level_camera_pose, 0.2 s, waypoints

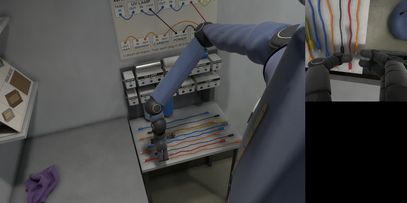R -56 1101 940, -3 99 11, 22 11 -97, 16, tips 0 -20 158, 15 18 160, -15 18 160. Base. Camera 1883, -6 61 79, 100 9 0
R486775485497599511522511403016t500500500i500500500m500500500 B500500500

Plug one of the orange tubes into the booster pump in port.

R487777485497599511522511403016t500501500i500501500m500501500
